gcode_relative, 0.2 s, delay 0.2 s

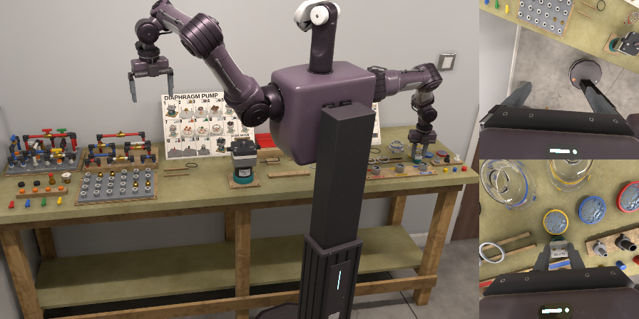R 266 -724 37, 0 0 -100, -47 -88 0, 34. L 313 463 498, 0 0 -100, 0 -100 0, 110. Base. Camera -1123 807 1064, 80 -36 -49, -41 -91 0

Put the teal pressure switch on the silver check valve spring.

T1 G91 G1 X-0.6 Y-0.6 Z7.6 A0.0 B0.0 C0.0 S0.0
